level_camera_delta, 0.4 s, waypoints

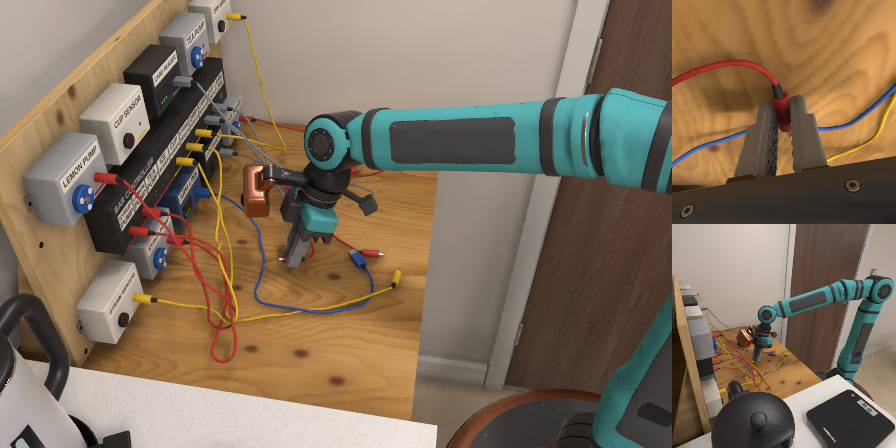R -78 707 754, -36 93 -11, 29 0 -96, 12. Camera 738, -1 65 76, 100 1 0

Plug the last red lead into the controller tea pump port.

R499512500500514501488
